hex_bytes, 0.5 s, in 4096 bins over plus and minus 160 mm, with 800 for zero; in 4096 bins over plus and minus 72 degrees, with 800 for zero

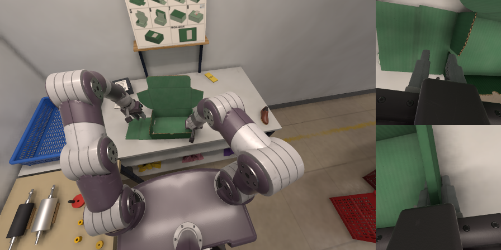R 31 724 455, -2 90 44, 100 0 3, 13. L -272 642 466, 17 98 14, 98 -17 2, 28. Base. Head -11 57. Camera 751, 0 84 54, 100 0 0

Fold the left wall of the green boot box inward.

7FDA337F8800800800F597D43C18BF6AE84180EFFF800800800800800
